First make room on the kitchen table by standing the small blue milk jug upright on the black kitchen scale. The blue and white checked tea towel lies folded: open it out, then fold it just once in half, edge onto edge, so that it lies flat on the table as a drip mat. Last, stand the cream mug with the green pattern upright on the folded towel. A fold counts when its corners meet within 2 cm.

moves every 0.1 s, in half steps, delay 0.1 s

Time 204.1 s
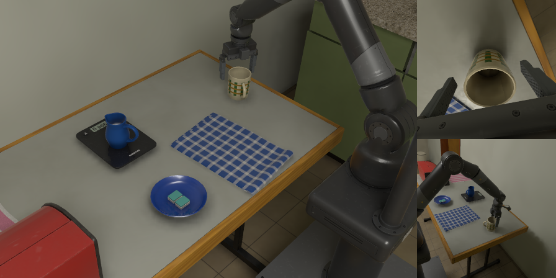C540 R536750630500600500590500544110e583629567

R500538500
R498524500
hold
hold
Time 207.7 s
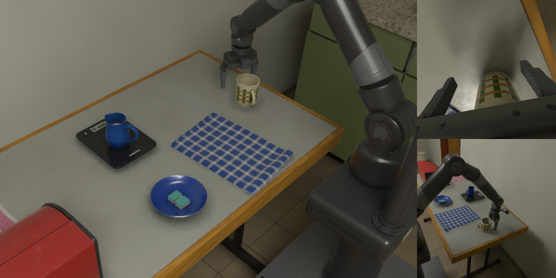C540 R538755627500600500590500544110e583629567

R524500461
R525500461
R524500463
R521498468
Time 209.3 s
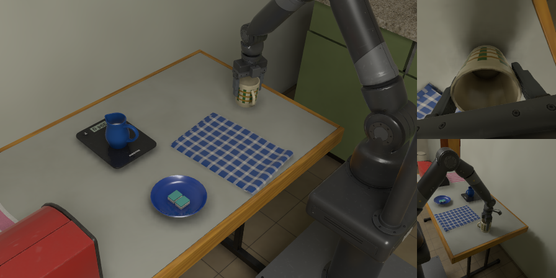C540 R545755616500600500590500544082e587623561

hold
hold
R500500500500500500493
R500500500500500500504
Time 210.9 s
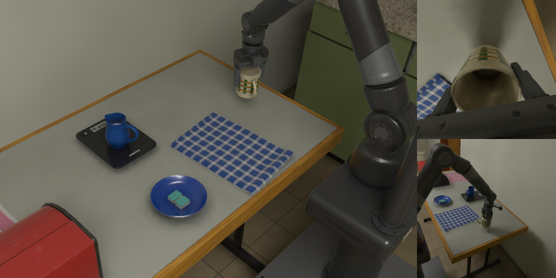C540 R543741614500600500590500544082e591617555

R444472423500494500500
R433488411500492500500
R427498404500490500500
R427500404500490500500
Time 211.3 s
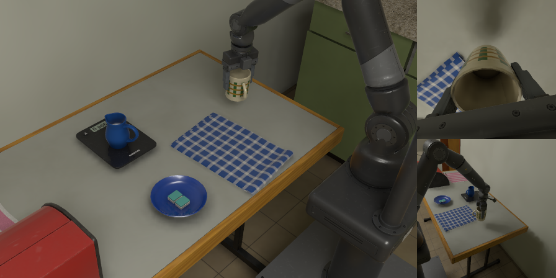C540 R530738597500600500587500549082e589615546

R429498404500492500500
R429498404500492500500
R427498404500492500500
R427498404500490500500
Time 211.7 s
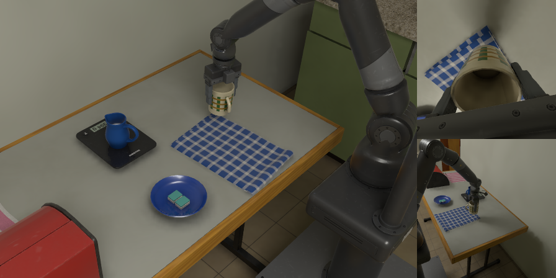C540 R515738576500600501584500554082e583615539

R427498404500490500500
R427498404498492500500
R427498404498492500500
R429498404500492500500
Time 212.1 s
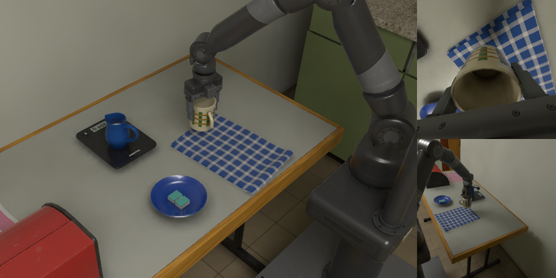C540 R500738556500600500580500559082e576618532

R427498404500492502500
R426498407500492502500
R421498412500490500500
R417498413500490500500
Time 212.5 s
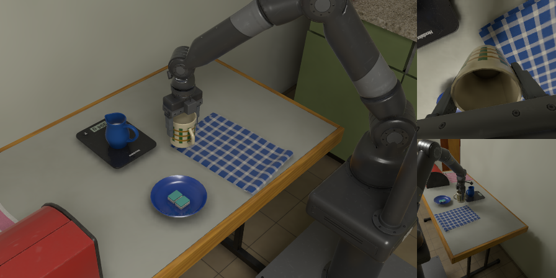C540 R485738537500600501577500564082e568623525

R414498416498492500500
R412498418498492500500
R411498421500492500500
R411502423500492502500
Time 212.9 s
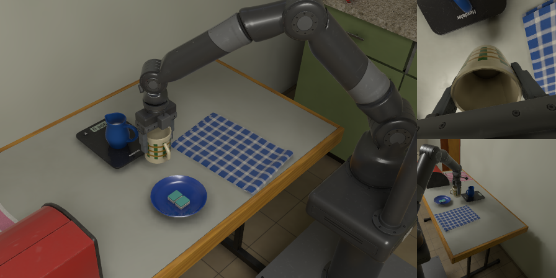C540 R467738519501600500572499569082e556633518

R421516431500494502500
R437534443500494500500
R460548464
R482556486
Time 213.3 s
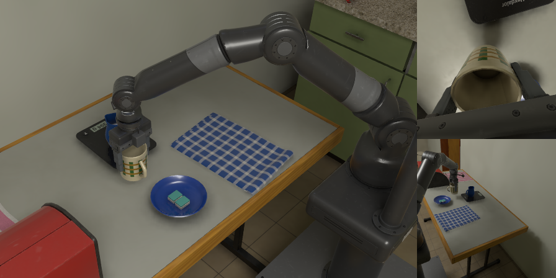C540 R454744507501600501570499572082e546646513

R495552497
R500542500
R500522500
hold
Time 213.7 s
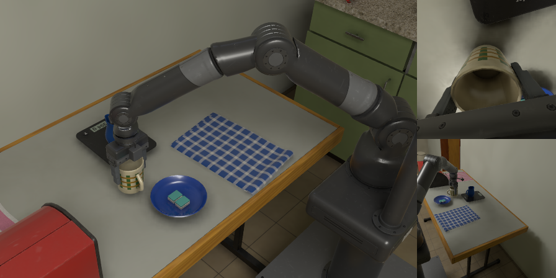C540 R453753506500600500570500572082e543650512

hold
hold
hold
hold
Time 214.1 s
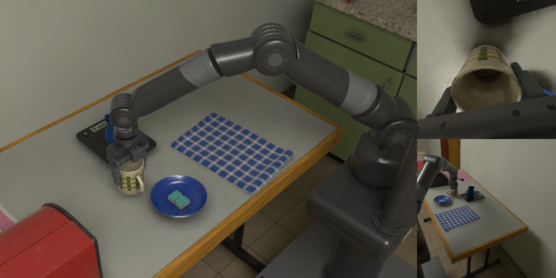C540 R453754506500600500570500572082e543650512

R500504500
R500508500
R500510500
R500508500
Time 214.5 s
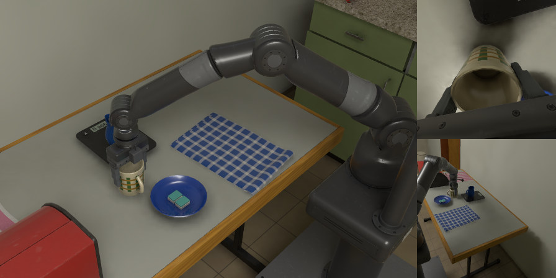C540 R453755506500600500570500572082e543651512

R500498500
hold
hold
hold
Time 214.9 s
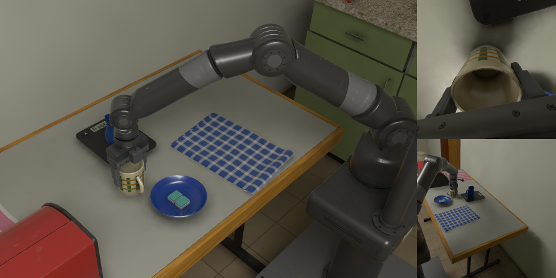C540 R453755506500600500570500572082e543651512

hold
hold
R500500500500500500525
hold
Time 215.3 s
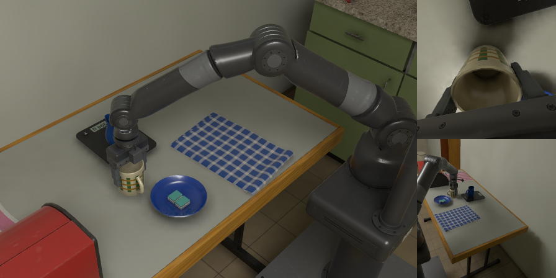C540 R453755506500600500570500572082e542651512

hold
hold
hold
hold
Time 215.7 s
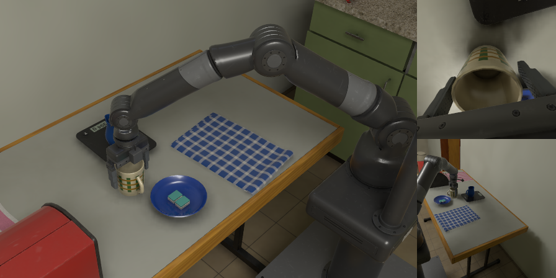C540 R453755506500600500570500572107e542651512

hold
hold
R502478500500500500503
R502452501
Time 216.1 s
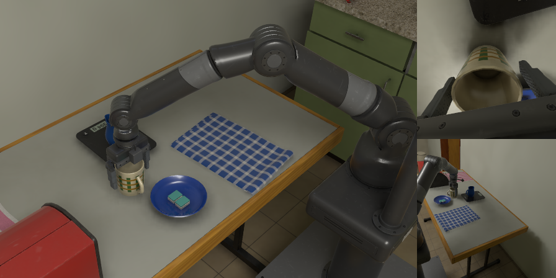C540 R453754506500600500570499572107e543650512

R507420504
R519406510500504500500
R547414526500508500500
R578440541500512500500
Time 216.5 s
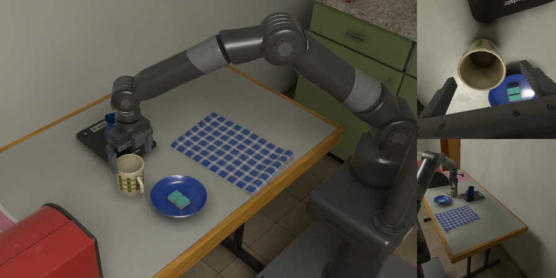C540 R458737509500600500572500570110e551639514

R597470552500514500500
R604494557500516500500
R609506558500518500500
R609506558500518500500
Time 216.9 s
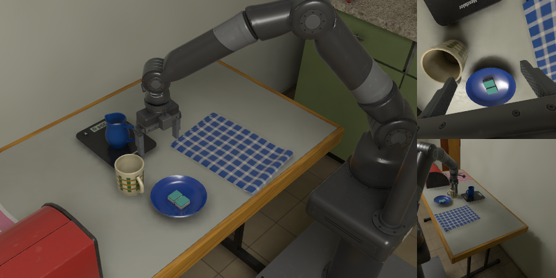C540 R479734521499600500579501561110e566624518

R606506556500516498500
R607510558500516498500
R606516554500516498500
R604524555500514500500
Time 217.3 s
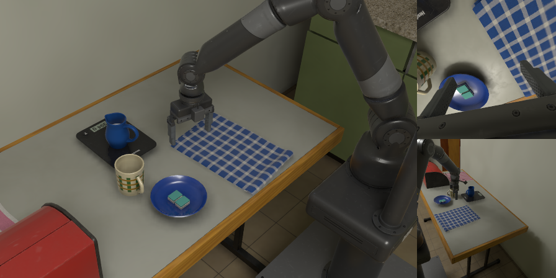C540 R501736533499600500586501551110e579615521

R599540552500510500500
R596552549
R589562544500502498500
R580564540
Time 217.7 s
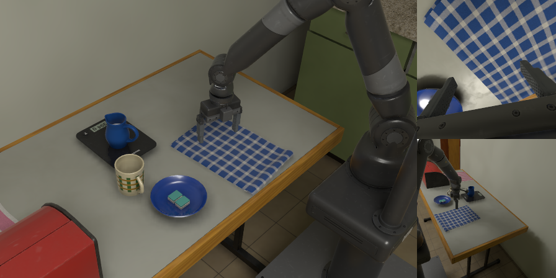C540 R520746543499600500588501547110e585612526

R561552530
R540536521
R519518510
R507506504
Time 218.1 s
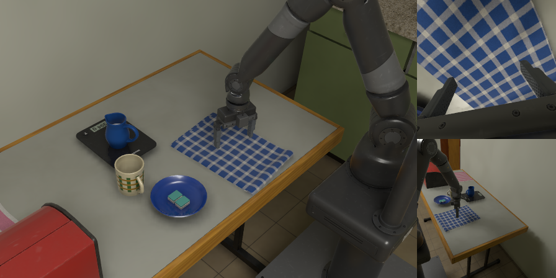C540 R530755548499600500588501547110e584613529

hold
R500498500
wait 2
R500516500
R500532500
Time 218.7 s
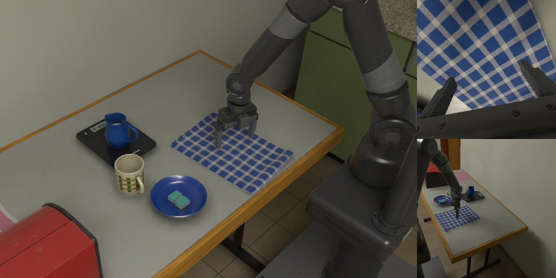C540 R530755548500600500588501547110e583613529

R500540500
R500536500
R500522500
R500508500
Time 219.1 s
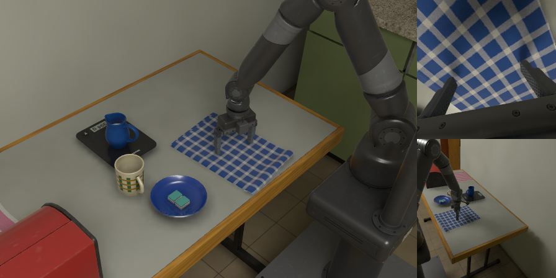C540 R530762548500600500588500547110e578617531

hold
hold
hold
R500504500
R500508500
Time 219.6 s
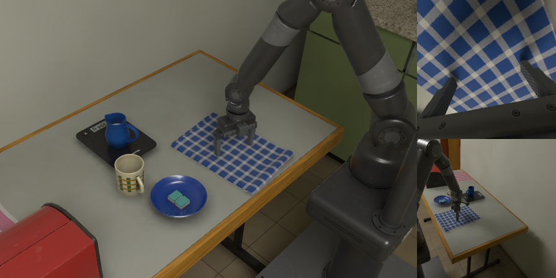C540 R530763548500600500588500547110e577617531

R500510500
R500510500
R500510500
R500500500
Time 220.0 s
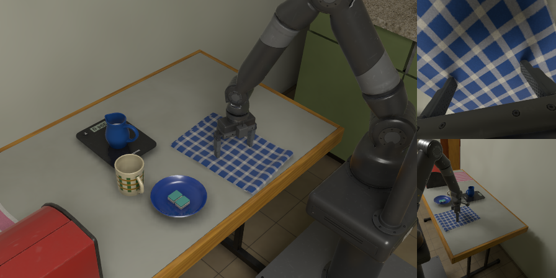C540 R530764548500600500588500547110e576618532

hold
hold
hold
hold
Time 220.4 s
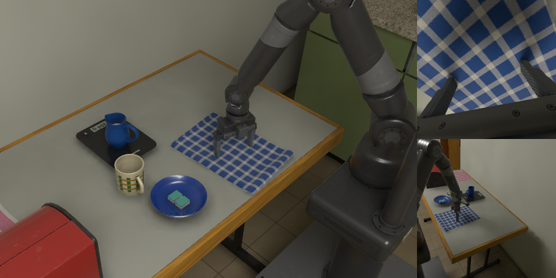C540 R530764548500600500588500547110e576618532

R500500500
R500500502500496500500
R499502504500486500500
R498502509500476500500
R499502513500468500500
R499504515500462500500
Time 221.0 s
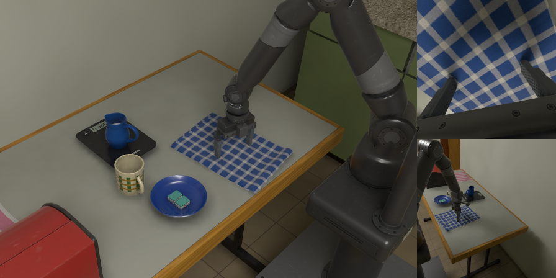C540 R530764549500600500582500557110e577618534

R499502515500460500500
R499502515500460500500
R499504513500460500500
R499504513500460500500
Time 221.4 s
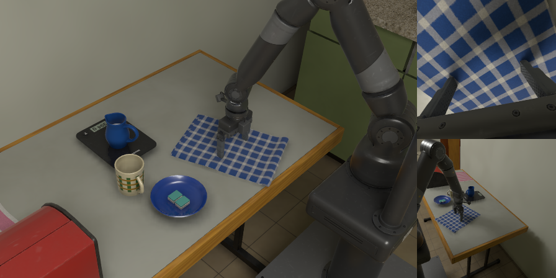C540 R529764552500600500564500577110e578618538

R500504510500460500500
R502504510500460500500
R502504508500460500500
R502504508500460500500
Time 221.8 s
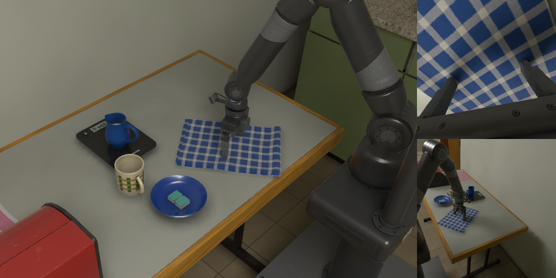C540 R529764554500600500540500592110e579619542

R502504508500460500500
R502504508500460500500
R503504505500460500500
R503504505500460500500
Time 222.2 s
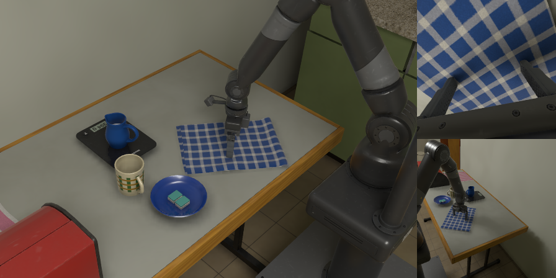C540 R529764556500600500514500599109e580619545

R503504505500460500500
R503504505500460500500
R505504503500460498500
R505504503500460498500
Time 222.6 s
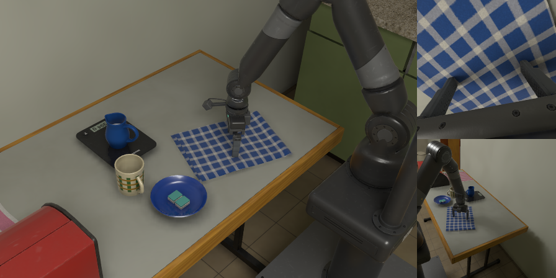C540 R530764557499600500486500599109e582619548

R505504503500460500500
R504504501500460500500
R504504501500460500500
R504504501500460500500
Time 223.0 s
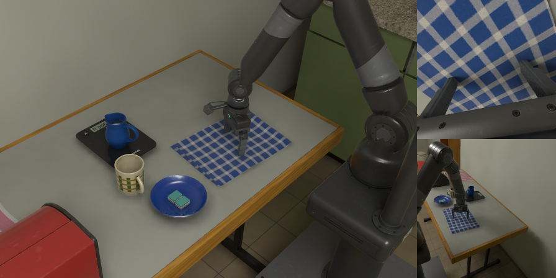C540 R531764557500600500460500592109e583620551

R504504501500460500500
R504504501500460500500
R506504501500460500500
R506504499500460500500
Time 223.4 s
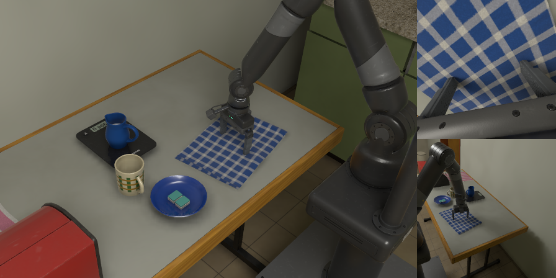C540 R531764558499600500436499577109e585620554

R506504499500460498500
R506504499500460498500
R505504497500458500500
R507504494500460500500
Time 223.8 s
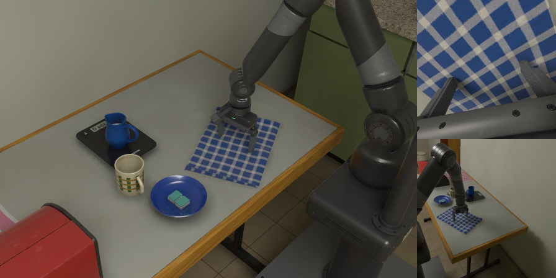C540 R532764557500600500418500557109e586621557

R507504494500460500500
R509504496500460500500
R509504496500460500500
R507504496500460498500
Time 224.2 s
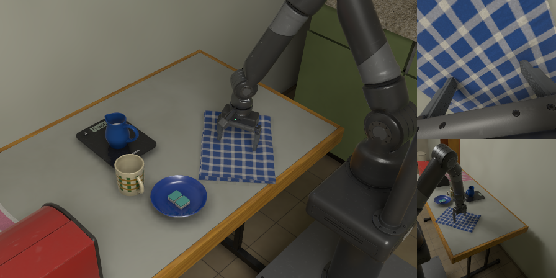C540 R534764556499600500405499532109e588621559

R507504494500460498500
R507504494500460500500
R508504492500460500500
R510504491500460500500
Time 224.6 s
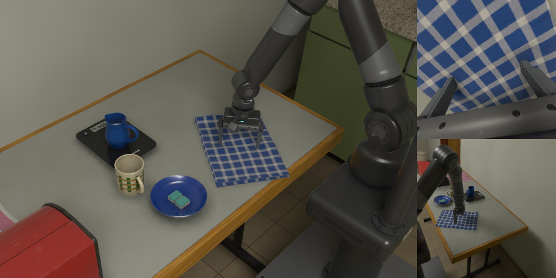C540 R535764555499600500400499505109e590621561

R510504489500460500500
R512504489500460498500
R512504489500460498500
R510504489500462500500
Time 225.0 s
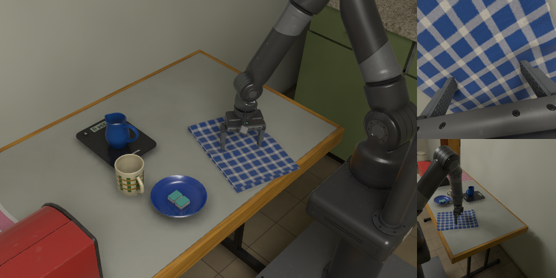C540 R537764553500600500403500478109e591622563

R510504489500466500500
R508504492500474500500
R505504497500486498500
hold
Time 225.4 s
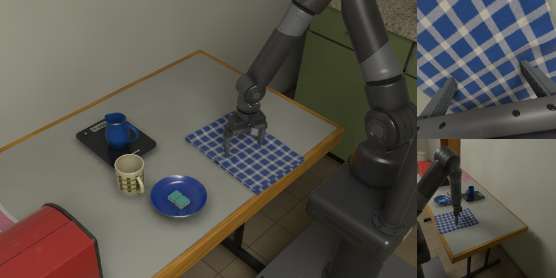C540 R538764551499600500409499458109e592622564

R500504500500498500500
hold
hold
hold
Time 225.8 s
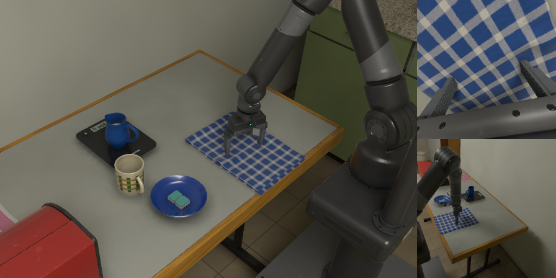C540 R538764551499600500410500457109e592622564

R501478498500498500490
R504452491500496500490
R510428465500490500460
R519422434500484498460
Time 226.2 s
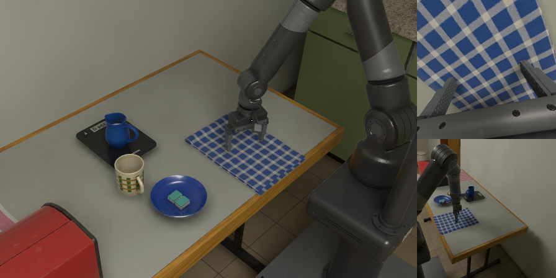C540 R539756548499600500411499454102e599617561

R528438405500476498460
R534462385500470498460
R536478376500468498462
R535482380500470500500
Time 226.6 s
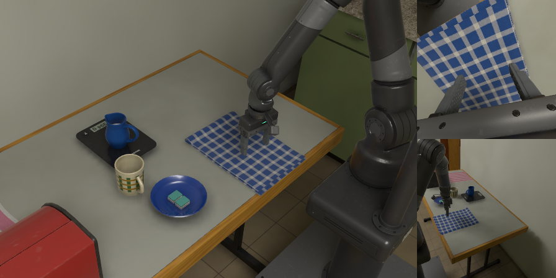C540 R546746526500600501422500438066e605609548

R527488407500476500500
R519492434500482498500
R510496465
hold
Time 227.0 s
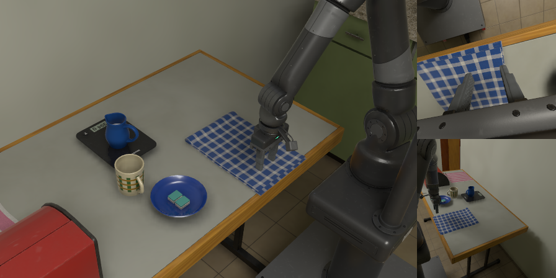C540 R550744511501600501430501428046e605607541

R500500498498500500500
hold
R500502500
R499516502
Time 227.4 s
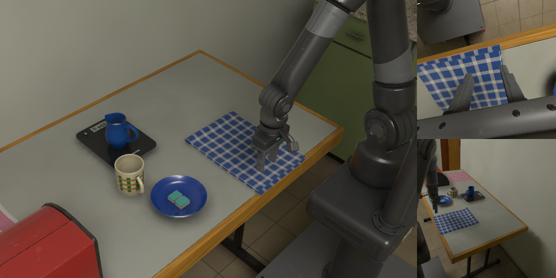C540 R550744511500600500430500428046e605607541

R499532502500502500500
R498542500
R496546501500504500500
R497550503
